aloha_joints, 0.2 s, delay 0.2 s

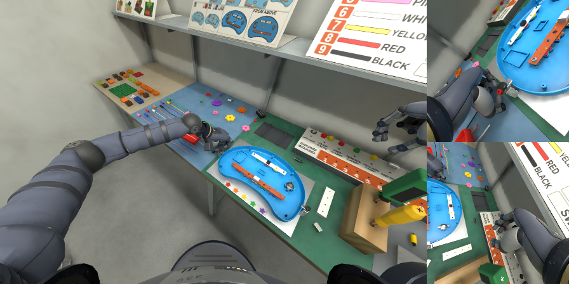R joints 121 104 -85 128 93 -87 19, 359 -419 266, 0 0 -100, 100 10 0, 19, tips 15 29 124, 24 64 125, 6 63 125, -10 40 66, -21 39 60. L joints 68 25 -82 90 71 -48 -2, 543 -36 4, 3 -6 -100, -42 91 -6, 10, tips 18 -29 106, 18 -65 107, 6 -43 74, -10 -40 66, -21 -39 59. Torso joints 603. Base. Head 0 49. Camera 128 0 531, 66 0 -75, 0 -100 0
[1.178, 0.434, -1.427, 1.572, 1.236, -0.835, -0.030, 0.11, 0.018, -0.029, 0.106, 0.018, -0.065, 0.107, 0.006, -0.043, 0.074, -0.010, -0.040, 0.066, -0.021, -0.039, 0.059, 2.107, 1.815, -1.486, 2.227, 1.632, -1.514, 0.334, 0.20, 0.015, 0.029, 0.124, 0.024, 0.064, 0.125, 0.006, 0.063, 0.125, -0.010, 0.040, 0.066, -0.021, 0.039, 0.060, 0.603, 0.000, 0.000, 0.000, 0.000, 0.851]

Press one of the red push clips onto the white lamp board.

[1.165, 0.432, -1.431, 1.563, 1.229, -0.824, -0.036, 0.11, 0.018, -0.028, 0.106, 0.018, -0.065, 0.107, 0.006, -0.044, 0.074, -0.010, -0.040, 0.066, -0.021, -0.039, 0.059, 2.107, 1.815, -1.486, 2.227, 1.632, -1.515, 0.334, 0.19, 0.015, 0.029, 0.124, 0.024, 0.064, 0.125, 0.006, 0.063, 0.125, -0.010, 0.040, 0.066, -0.021, 0.039, 0.060, 0.603, 0.000, 0.000, 0.000, 0.002, 0.848]
